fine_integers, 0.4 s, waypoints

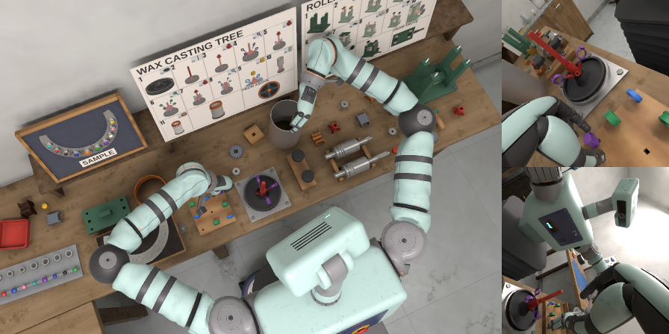R 502 -124 236, -14 48 -87, -74 53 41, 17, tips 13 19 105, 13 60 105, 6 37 62. L 455 124 40, 0 20 -98, 0 98 20, 18, tips 12 -18 105, 13 -60 106, 6 -37 62. Base. Camera 139 158 1337, 26 -11 -96, -40 -92 0
50188,-12357,23581,-12722,26740,7830,1696,1310,1886,10497,1321,6002,10549,552,3683,6222,45494,12417,3988,-19,-31233,-3233,1750,1228,-1829,10463,1275,-6013,10573,558,-3666,6208,0,0,0

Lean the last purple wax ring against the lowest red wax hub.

50181,-12423,23582,-12941,26654,7809,1693,1301,1895,10498,1317,6052,10551,551,3688,6235,45489,12407,4026,-25,-31241,-3233,678,1235,-2541,10466,1273,-5176,10583,541,-3667,6100,31,69,4
